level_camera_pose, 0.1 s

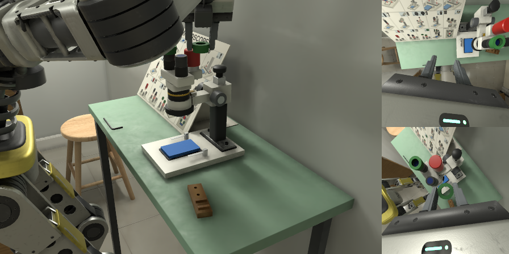R 19 168 734, -1 87 49, 100 0 3, 36. L -163 162 941, 34 94 7, 20 0 -98, 42. Base. Camera 484, 0 44 90, 100 1 0
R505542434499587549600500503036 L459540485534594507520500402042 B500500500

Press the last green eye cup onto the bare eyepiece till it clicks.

R499541437501587549600500498000
